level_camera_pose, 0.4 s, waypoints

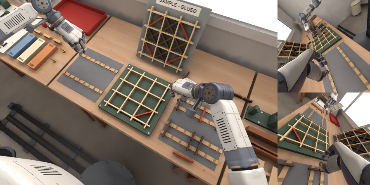R 130 673 308, -6 100 5, -69 -8 72, 6, tips 15 32 124, 16 62 126, 6 43 74, -9 40 65, -21 39 60. L -316 602 529, 0 100 0, -86 0 50, 17, tips 15 -31 124, 24 -62 125, 6 -62 125, -10 -40 66, -21 -39 59. Camera 740, -5 89 45, 100 5 0
R532668327494600505431492572006t500500500i500500500m500500500r500500500l500500500 L421650382500600500414500550017t500500500i500500500m500500500r500500500l500500500

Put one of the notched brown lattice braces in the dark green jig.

R540673330493600504421492561006 L421650382500600500414500550016
